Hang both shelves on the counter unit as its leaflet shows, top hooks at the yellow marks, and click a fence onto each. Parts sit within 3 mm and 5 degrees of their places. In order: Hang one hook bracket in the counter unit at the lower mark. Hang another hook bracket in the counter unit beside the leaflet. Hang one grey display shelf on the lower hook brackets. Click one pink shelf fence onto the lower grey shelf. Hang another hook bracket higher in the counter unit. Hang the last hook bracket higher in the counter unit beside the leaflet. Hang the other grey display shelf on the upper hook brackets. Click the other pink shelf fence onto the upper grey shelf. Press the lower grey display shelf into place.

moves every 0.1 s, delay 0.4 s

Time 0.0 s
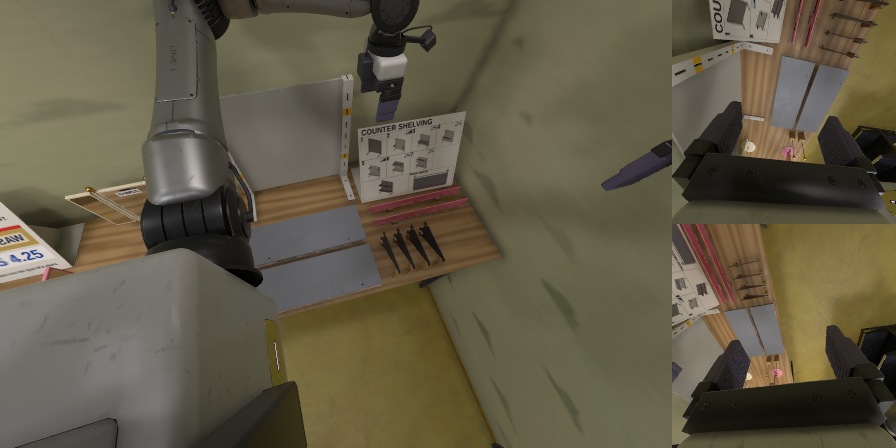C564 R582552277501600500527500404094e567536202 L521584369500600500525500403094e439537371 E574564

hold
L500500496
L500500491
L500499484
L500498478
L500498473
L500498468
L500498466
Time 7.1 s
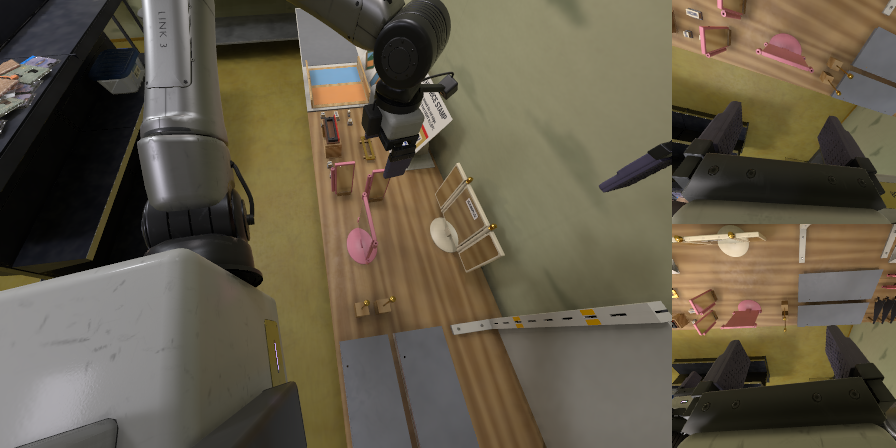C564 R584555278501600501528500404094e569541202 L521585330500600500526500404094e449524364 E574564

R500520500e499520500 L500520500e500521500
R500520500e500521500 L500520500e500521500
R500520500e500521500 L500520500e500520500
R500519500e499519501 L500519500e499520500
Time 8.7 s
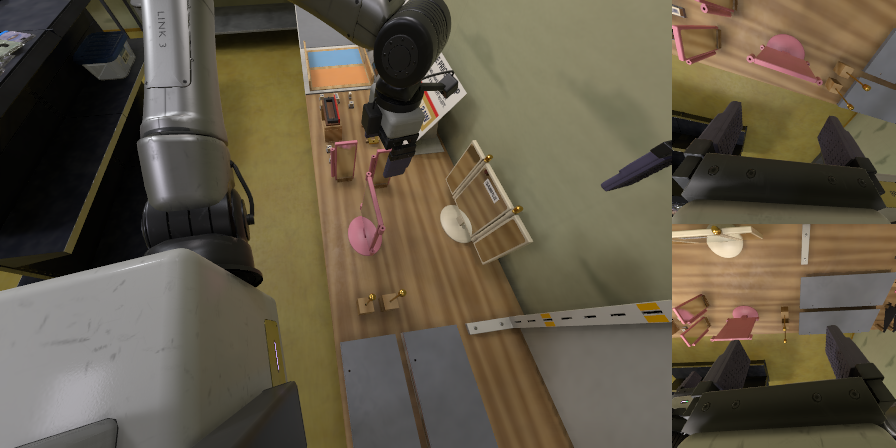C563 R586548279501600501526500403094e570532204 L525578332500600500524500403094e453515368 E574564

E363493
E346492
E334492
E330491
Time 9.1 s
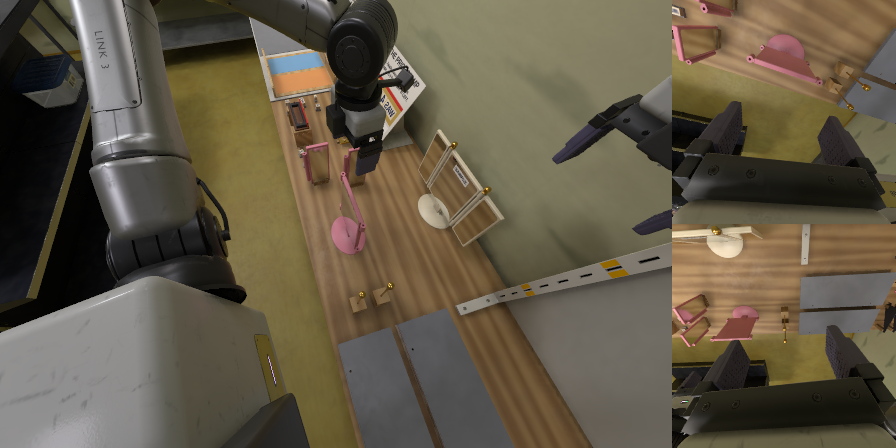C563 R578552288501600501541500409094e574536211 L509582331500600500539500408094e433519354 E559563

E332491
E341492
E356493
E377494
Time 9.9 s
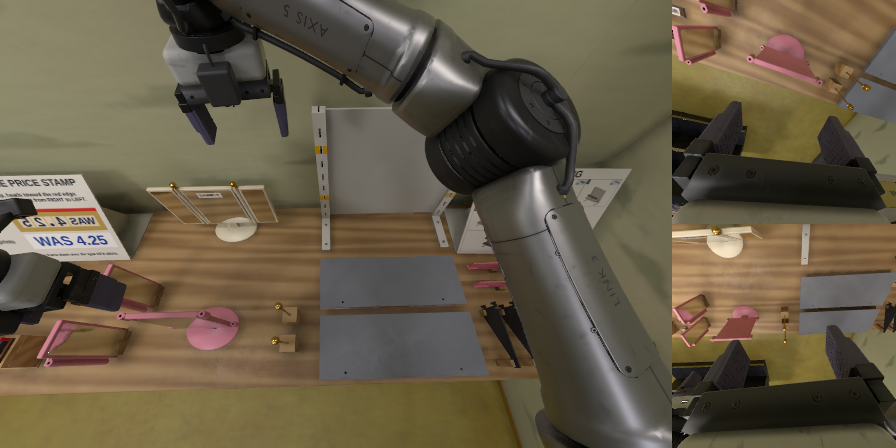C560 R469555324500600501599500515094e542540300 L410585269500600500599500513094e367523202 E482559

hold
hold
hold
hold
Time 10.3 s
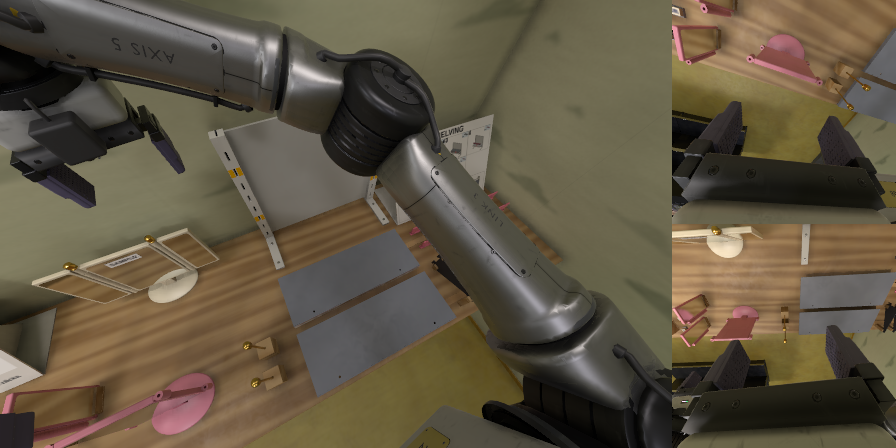C558 R431553300499600501584500554094e508538308 L399583226500600500585500553094e388521146 E466558

hold
R506502501e508497505
R513505503e517493510
R521508507500501500500e526489514
R527510509500502500500e533487516
R532510509e536489518
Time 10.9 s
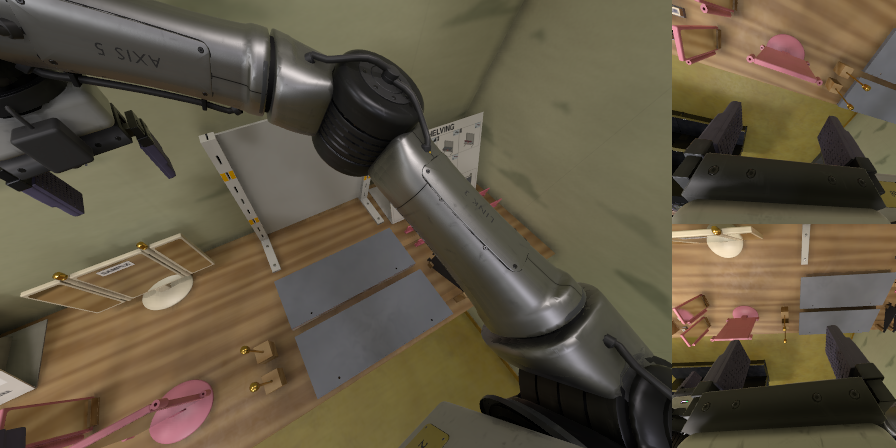C558 R432553297499600501581500559094e509537310 L404583221500600500582500557094e397520142 E465558

R535511509500501500500
R536513511500502500500
R536515512
R535514511499502499500
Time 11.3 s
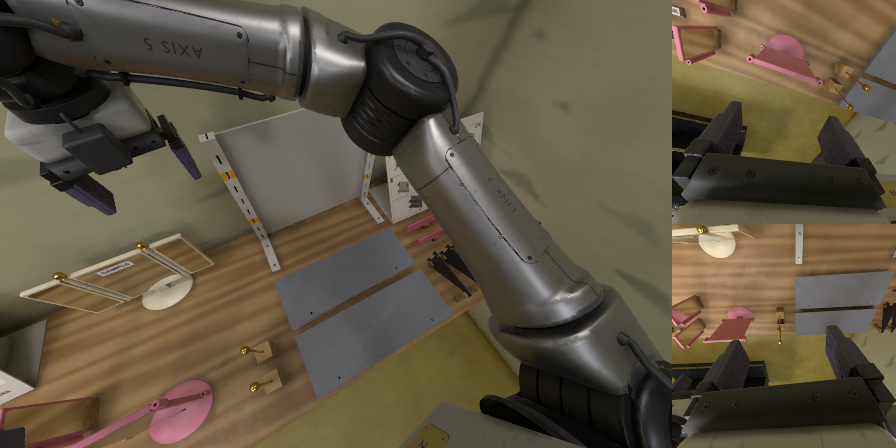C559 R443558302499600501584500554094e524533315 L402584224500600500584500554094e391522144 E465558

R535514511e535507514
R536514511500502500500
R537514510500502500460
R536515509500501499460
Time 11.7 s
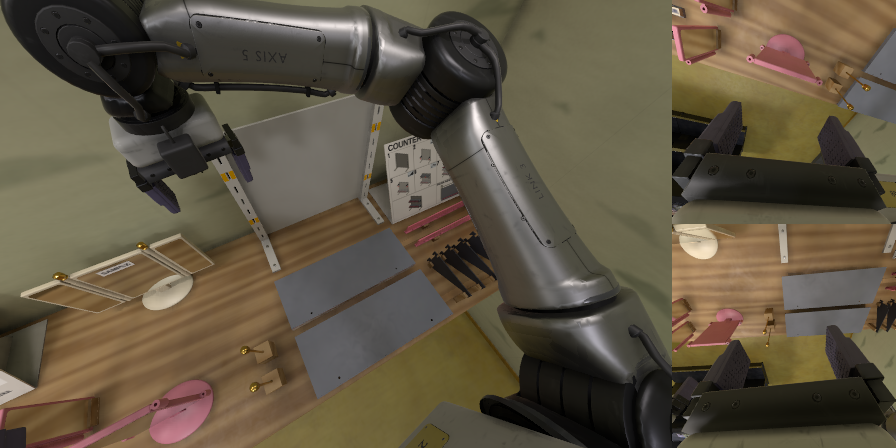C557 R458563305499600502583500555094e538536325 L404583221500600500582500557094e397520142 E465558

R535515509500501499460
R534514509500502500500
R535513509499502500460
R535514510499502500460e537509502
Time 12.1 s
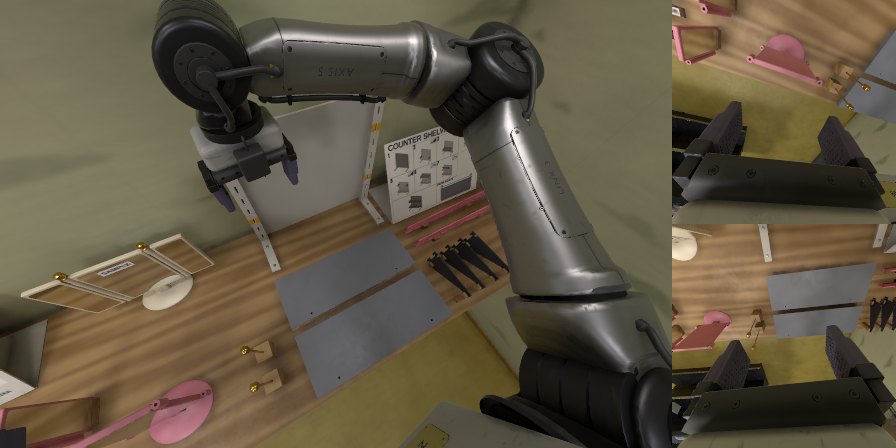C557 R473569310499600501585500553094e554540331 L405583221500600500582500557094e397520142 E465558

R534514510500502500464
R535514510
R536514510500501499500
R536514510500502499500
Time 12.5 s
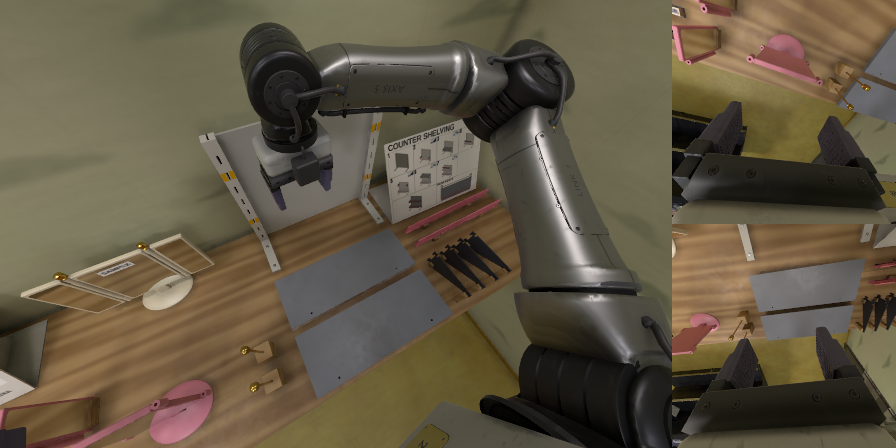C558 R490576315499600501586501551059e570545333 L404583221500600500582500557094e397520142 E465558

R536515510
R536516508500501500500
R535517506500502500500
R534518505
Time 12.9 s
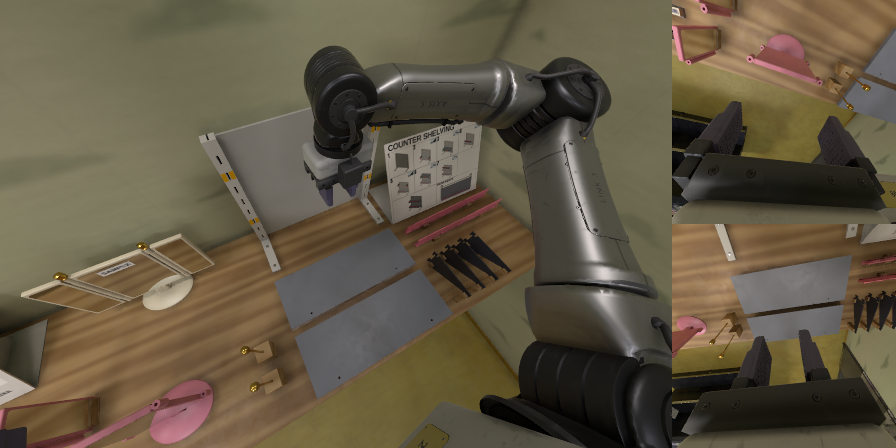C557 R504581319499600501587500549032e586550332 L404583221500600500582500557094e397520142 E465558

R534518504
R534520503
R533521501
R532521499
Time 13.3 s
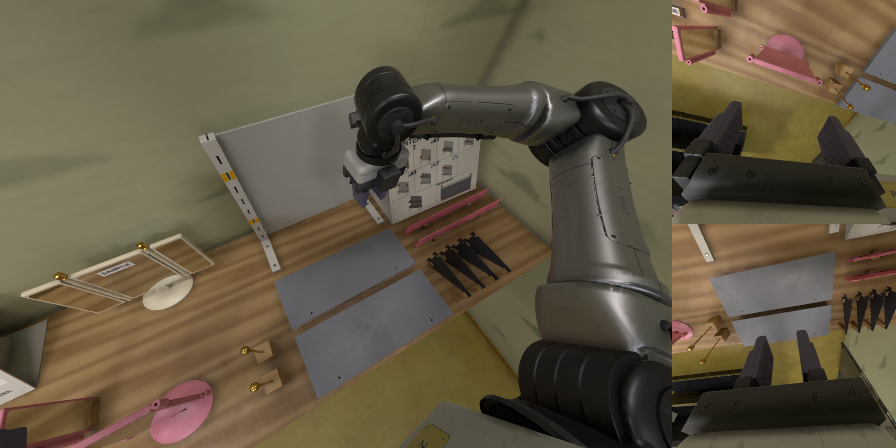C557 R519589322499600501588500547032e603556328 L404583221500600500582500557094e397520142 E465558

R531521497
R532522496
R532522495
R532523496
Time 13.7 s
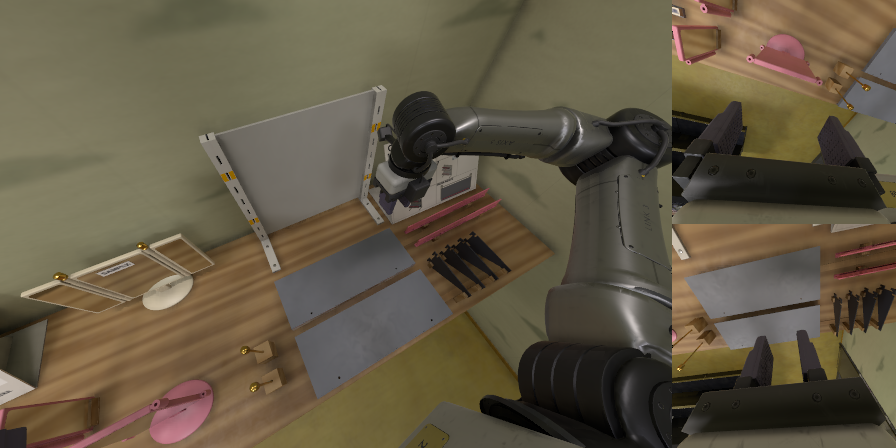C557 R534597323499600501588500547032e618562321 L404583221500600500582500557094e397520142 E465558

R532523497
R532523496
R532523496
R533523496e524506468
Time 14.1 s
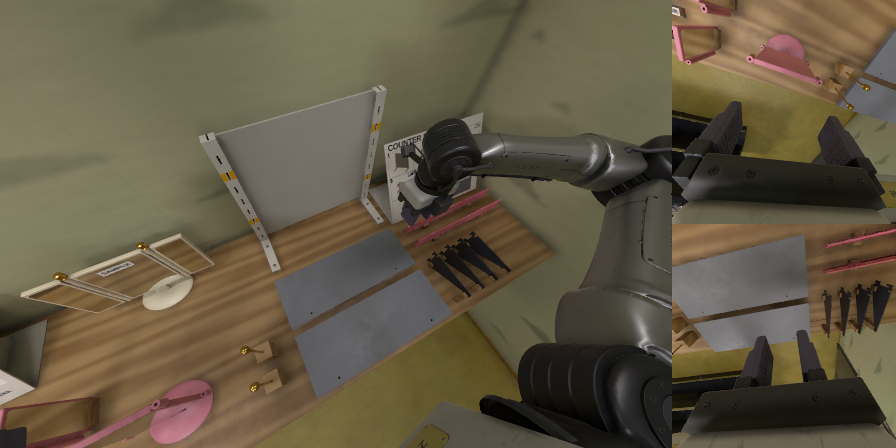C557 R548607322499600501588500547032e631567310 L404583221500600500582500557094e397520142 E465558

R533523497
R532522496e520505468 Le500501500
R531521496
R529521497
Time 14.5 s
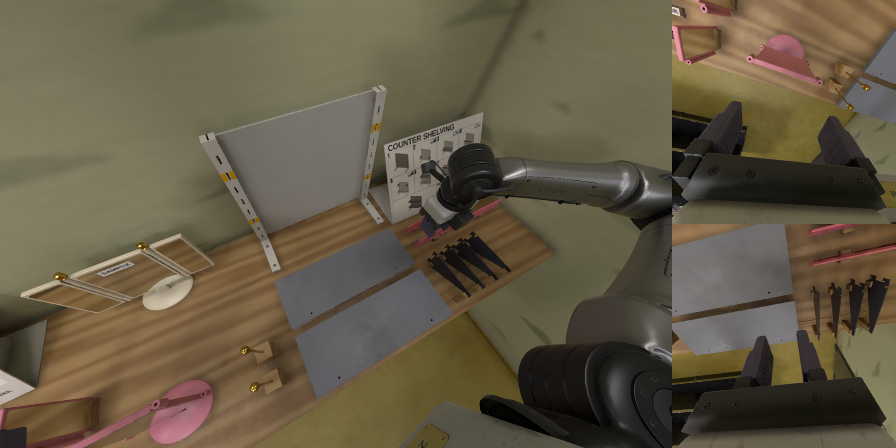C558 R562617320499600501588500547032e643569297 L404583221500600500582500557094e397521141 E465558

R527519497
R521514498
R514510499
R507506500
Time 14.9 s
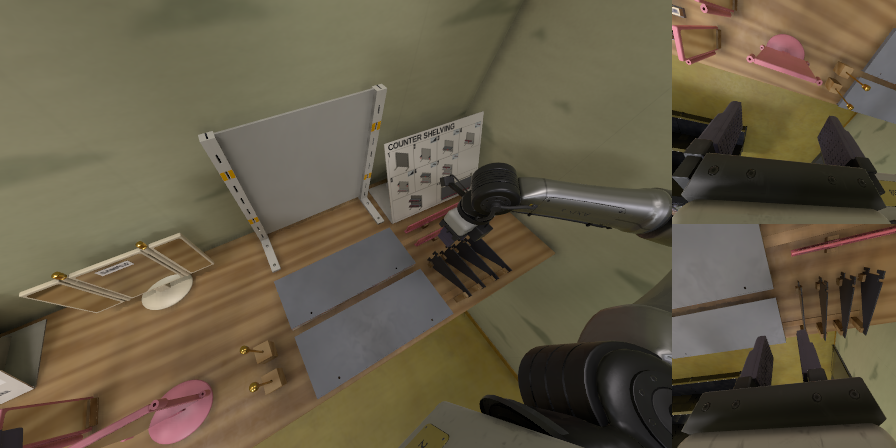C559 R577628315499600501590500543032e651571276 L402584224500600500584500554094e391522144 E465558

hold
hold
hold
hold
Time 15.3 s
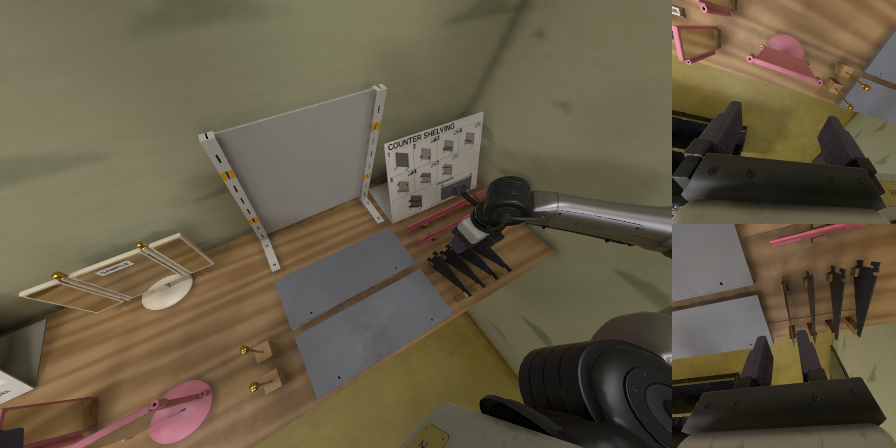C559 R585634314499600501590500543032e653570270 L402584224500600500584500554094e391522144 E465558

R501505498
R503511495
R504517493e502502496 Le499500500
R505521491
R506526490
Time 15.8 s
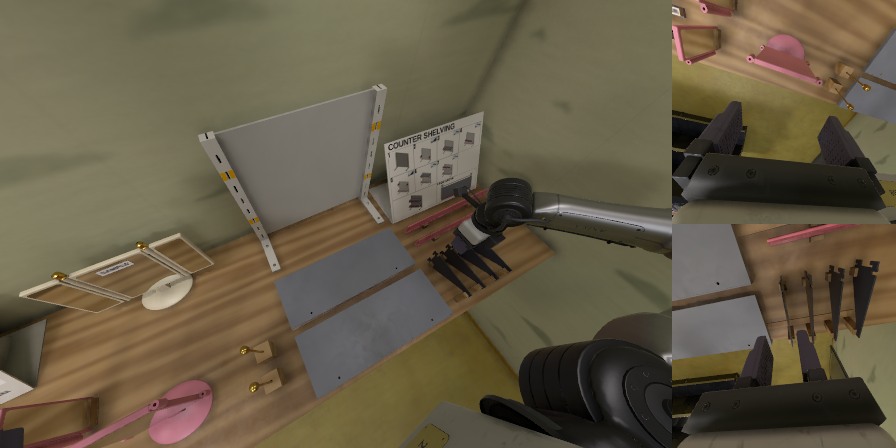C559 R585635314499600501590500543032e653570270 L402584224500600500584500554094e391522144 E465558

R506528488
R506527489
R505524490e499502501
R504519493 Le501498500
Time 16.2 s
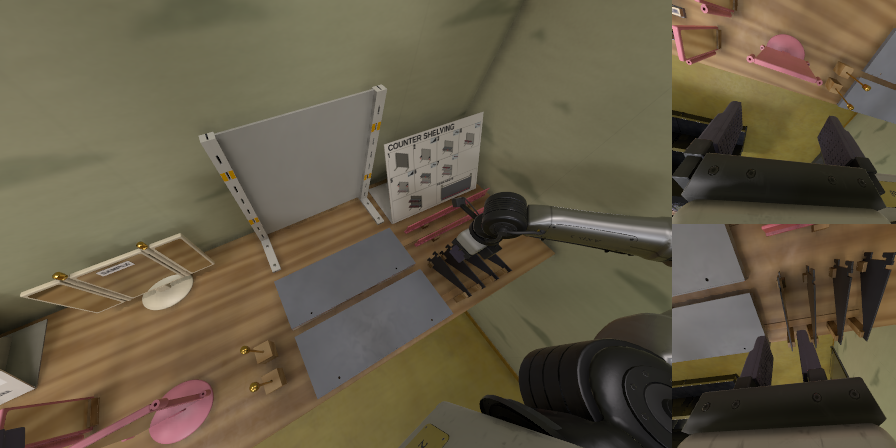C558 R586643314499600501588500547032e654569276 L404583221500600500582500557094e397521142 E465558

R503513495e499502501
R502507497
hold
hold
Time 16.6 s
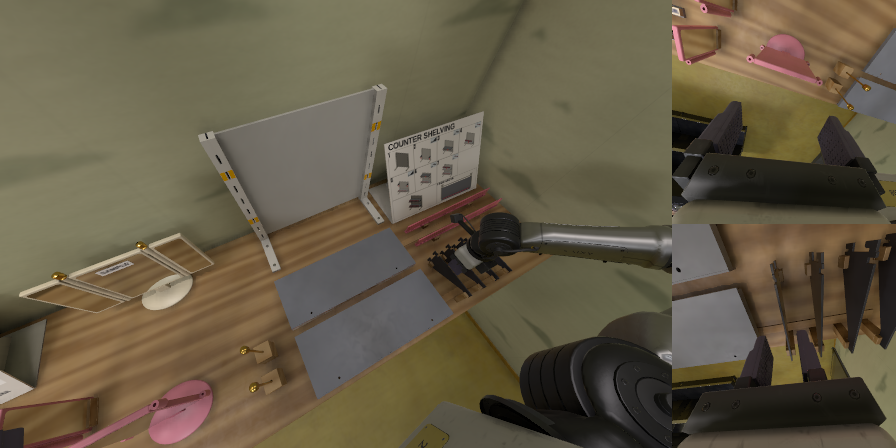C558 R589654306499600501590500543032e653570270 L402584224500600500584500554094e391522144 E465558

hold
hold
hold
R500504500
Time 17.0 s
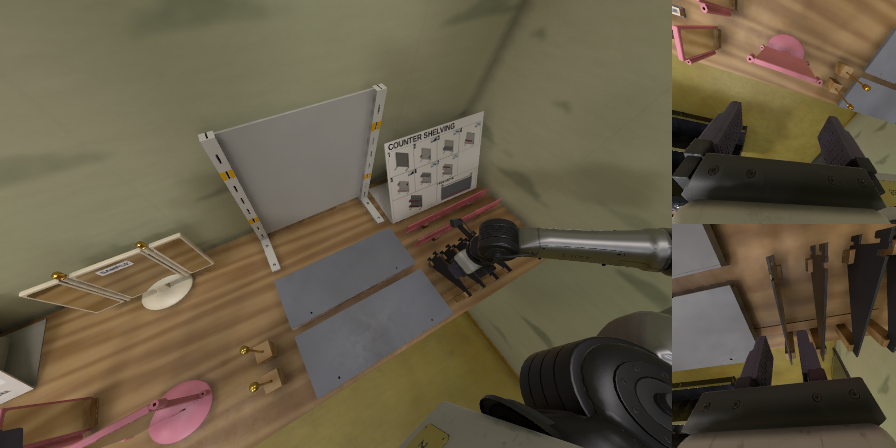C559 R590656305499600501590500543032e653570270 L402584224500600500584500554094e392522144 E465558

R499508500
R499513501
R500517502
R500519502
R499520501e491500519
R498519501
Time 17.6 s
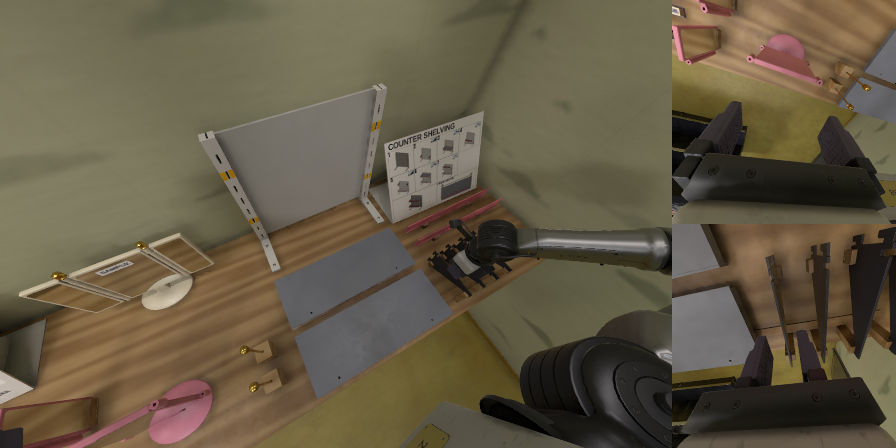C559 R589658305499600501590500543032e652571272 L402584224500600500584500554094e392522144 E465558

R499517501
R499514501
R499510501e494500511
hold
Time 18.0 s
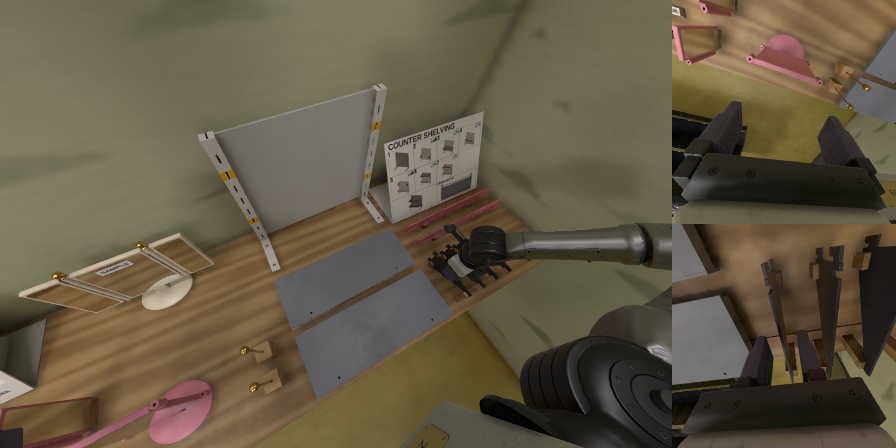C559 R589667306499600501590500543032e649571280 L402584224500600500584500554094e391521145 E465558

hold
hold
hold
R500500500500500500481
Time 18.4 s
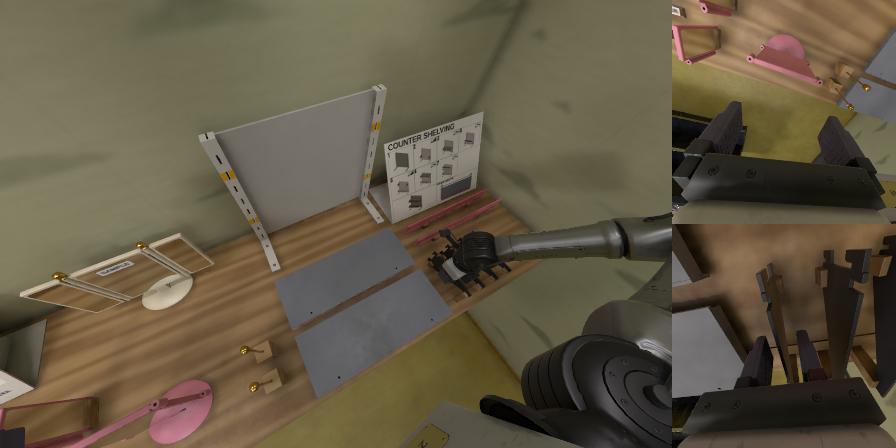C559 R588673306499600501590500543032e647572284 L402584224500600500584500554094e391521145 E465558

R501500501
hold
hold
hold
hold
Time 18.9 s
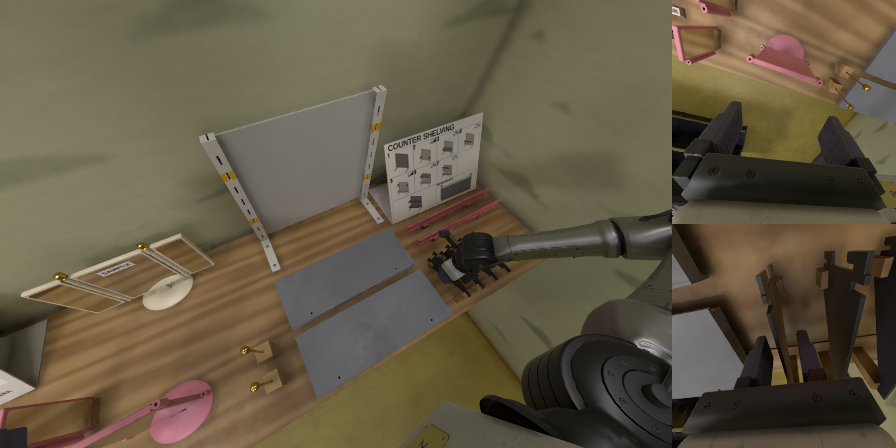C558 R588672311499600501588500547032e647571291 L404583221500600500582500557094e397520142 E465558

hold
hold
R500500500500500500487
hold
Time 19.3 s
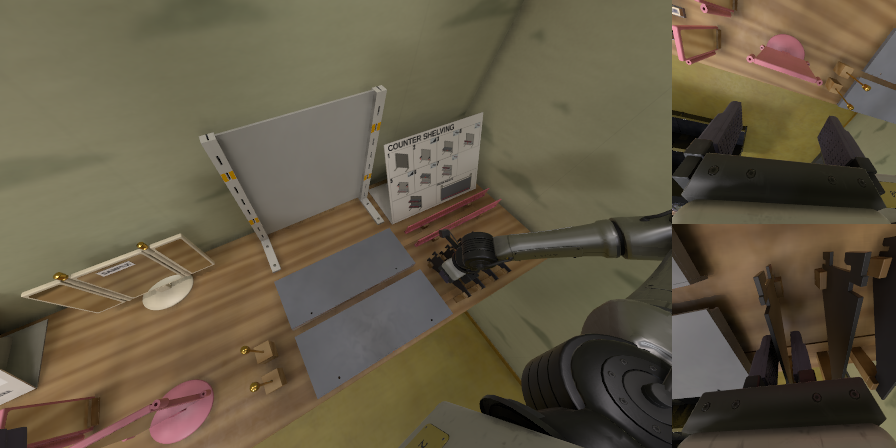C558 R588672311499600501588500547013e647571291 L404583221500600500582500557094e397520142 E465558

hold
hold
hold
hold
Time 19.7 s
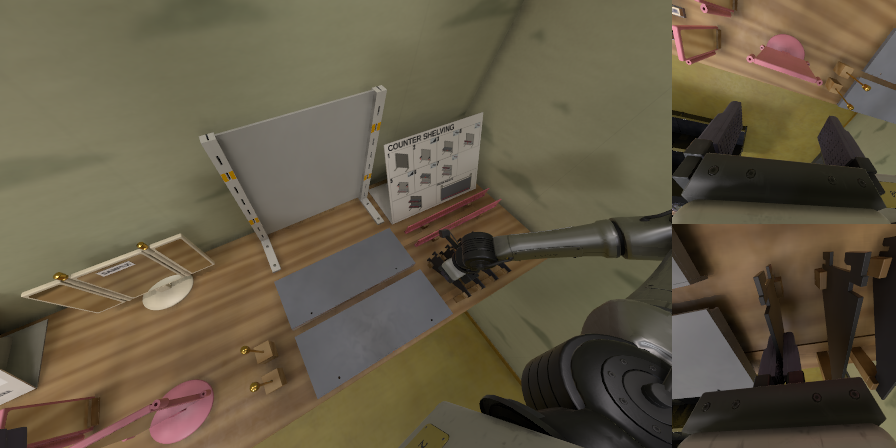C558 R588672311499600501588500547003e647571291 L404583221500600500582500557094e397520142 E465558

R500493500
R500485501
R500476502
R500470502
R498467501
R494468501
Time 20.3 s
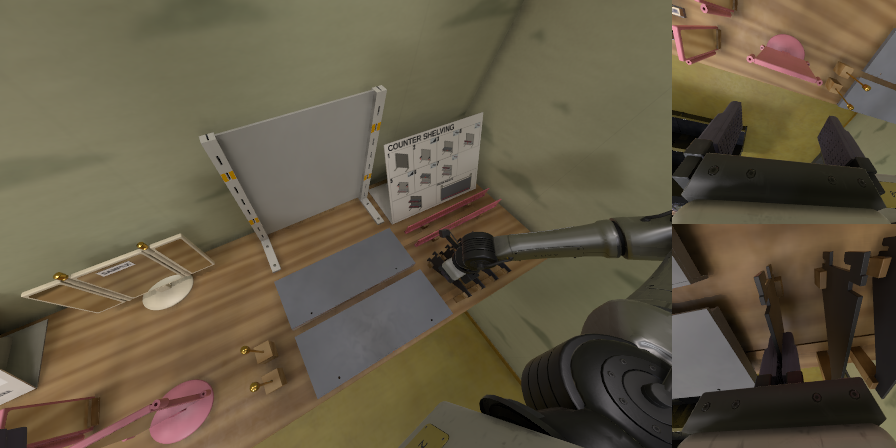C557 R588668311499600501588500547003e648570289 L404583221500600500582500557094e397520142 E465558

R487473502
R480479504
R472486506
R466492508
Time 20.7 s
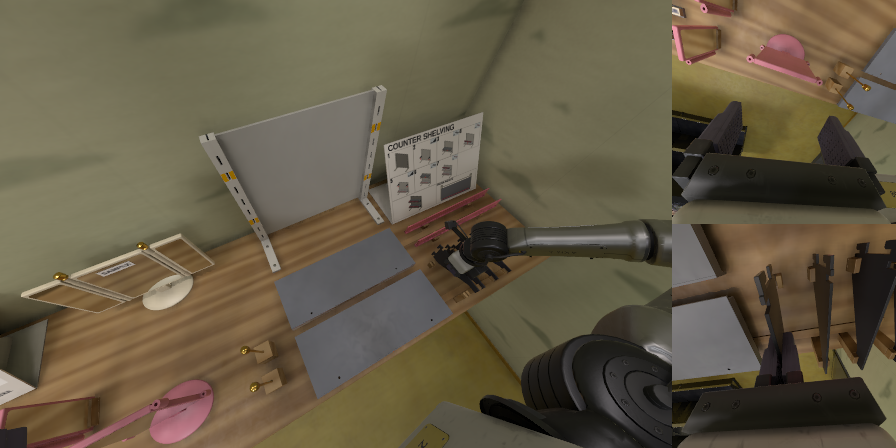C558 R587657311499600501588500547003e652567282 L404583221500600500582500557094e397520142 E465558

R462496508
R461497508
R462497508
R463497507
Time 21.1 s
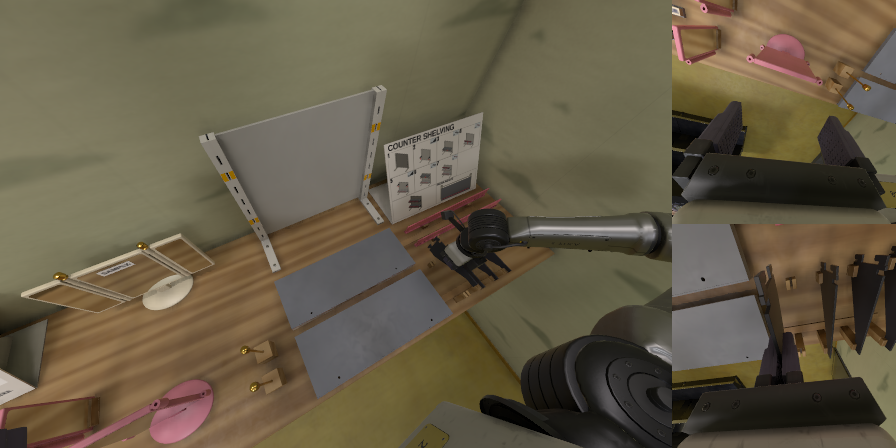C558 R576648314499600501588500547003e647569290 L404583221500600500582500557094e397520142 E465558

R462497507
R460497508
R460497508
R461497508
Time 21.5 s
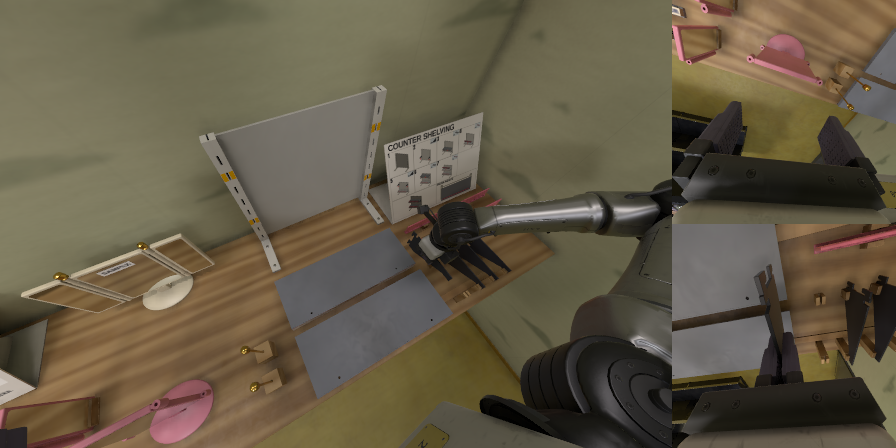C558 R561647316499600501588500547003e636572305 L404583221500600500582500557094e397520142 E465558

R461498508
R461498507
R460498507e461502522
R459498506
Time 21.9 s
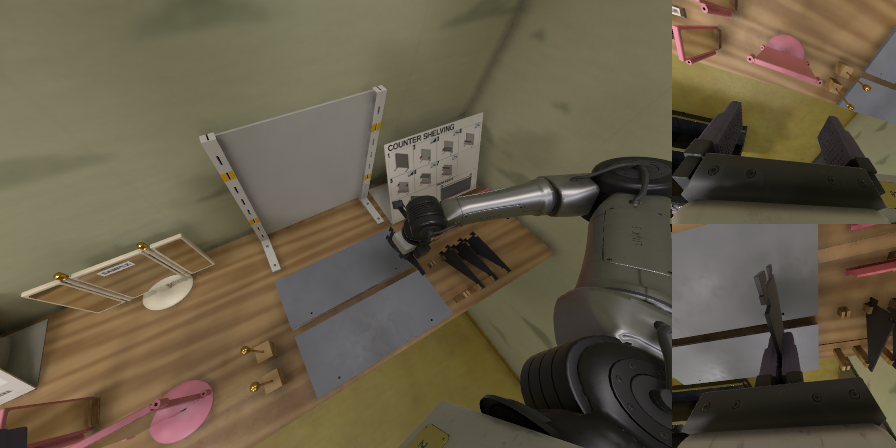C558 R544646319499600501588500547003e621575318 L404583221500600500582500557094e397520142 E465558

R460499504
R462500503
R462501502
R462501502
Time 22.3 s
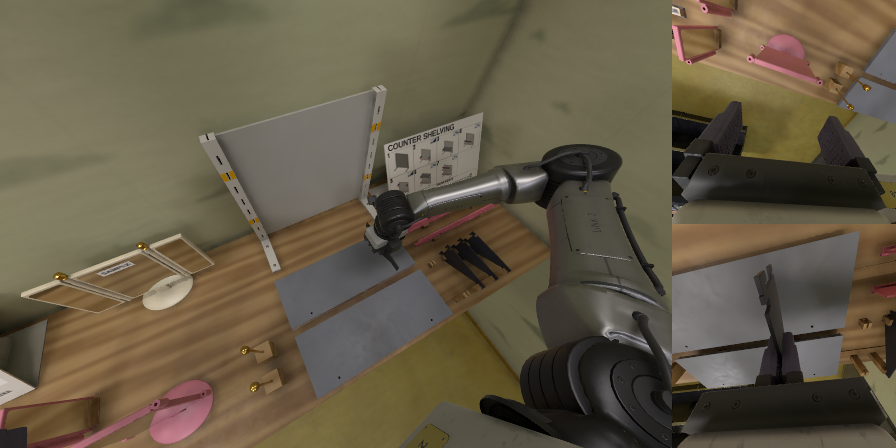C558 R527646322499600501588500547003e604577328 L404583221500600500582500557094e397521142 E465558

R460501502
R459501502
R459501503e459501505
R460501503
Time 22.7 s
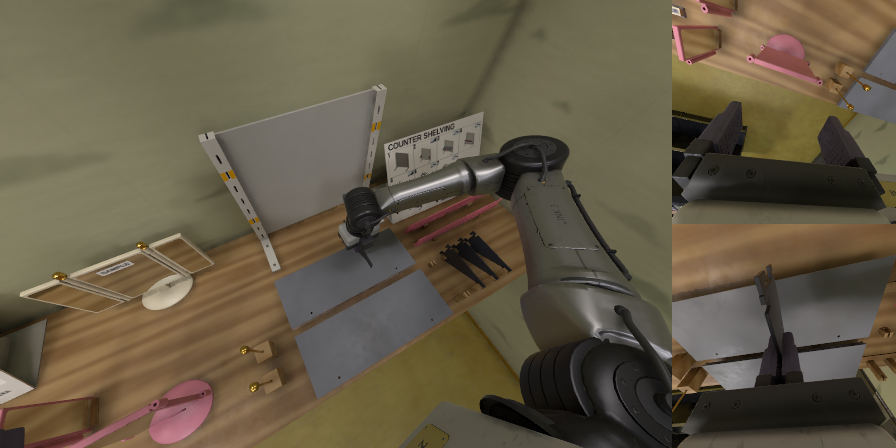C559 R511647322500600501590500543003e589580329 L402584224500600500584500554094e391522145 E465558

R460501503
R460501502
R461500502
R461500502
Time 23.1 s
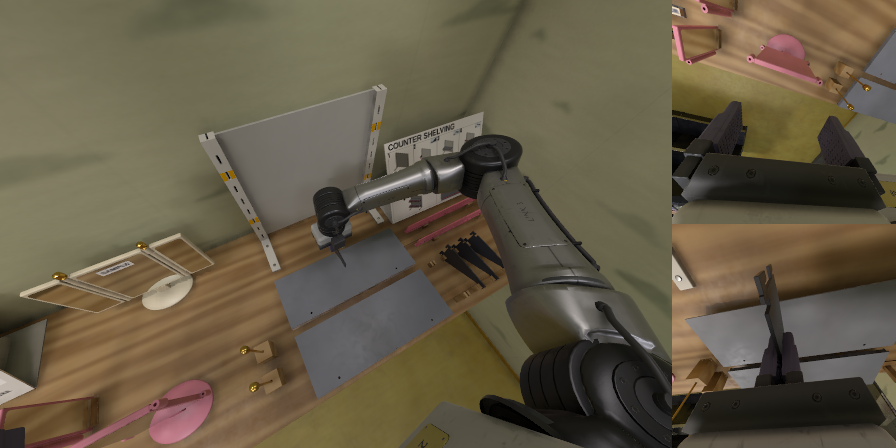C559 R491648323500600501590500543003e571581331 L402584224500600500584500554094e391521145 E465558

R462500502
R463500501
R465499502
R468499502
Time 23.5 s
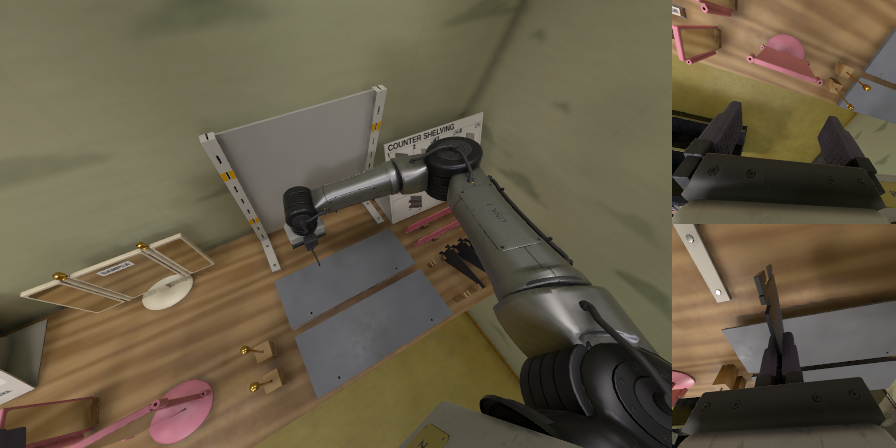C558 R475647325500600501588500547003e552582334 L404583221500600500582500557094e397520142 E465558

R474500502
R482500501
R491500500
R497499500
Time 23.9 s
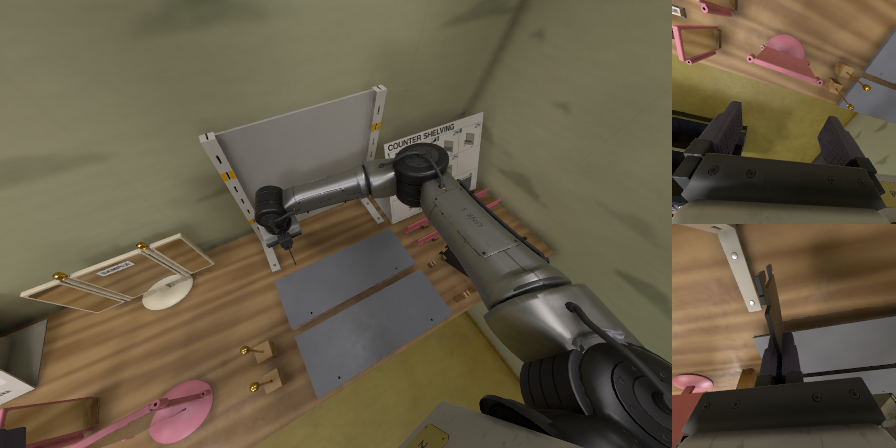C558 R458647325500600501588500547003e538583330 L404583221500600500582500557094e397520142 E465558

hold
hold
R497502501
R493504501
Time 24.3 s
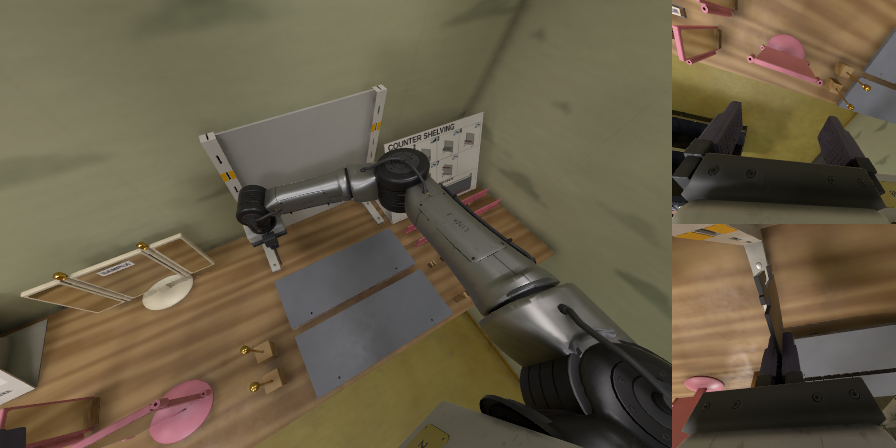C558 R453647325499600501588500547003e533583329 L404583221500600500582500557094e397520142 E465558

R489506501
R486507502
R485508502
R485508501
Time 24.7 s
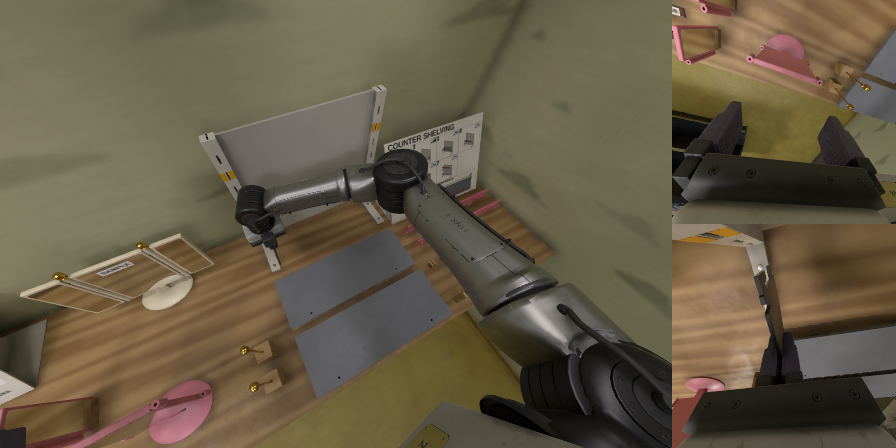C558 R451648326499600501588500547003e532584328 L404583221500600500582500557094e397520142 E465558

R488507501
R492504501
R496501501
hold
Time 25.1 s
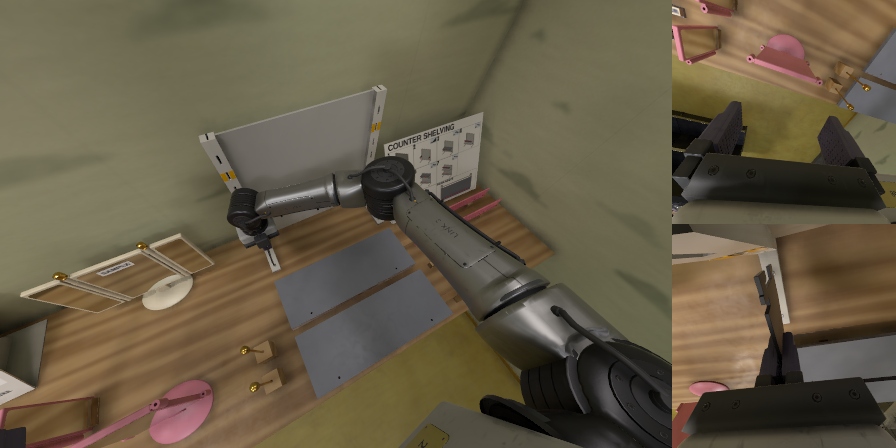C558 R445652326499600501588500547003e525586324 L404583221500600500582500557094e397520142 E465558

hold
hold
hold
hold
